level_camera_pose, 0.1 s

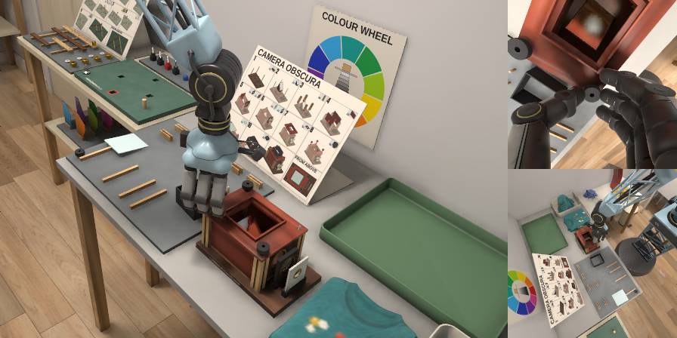R -32 621 732, 0 100 0, -24 0 -97, 19, tips 0 -22 175, 30 18 177, 0 20 178, -30 17 178. Camera 768, 6 59 81, 100 -10 0
R492655433500600500476500403019t500500500i500500500m500500500r500500500

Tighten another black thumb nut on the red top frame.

R492656433500600500437500422004t500503499i500499500m500498500r500499500
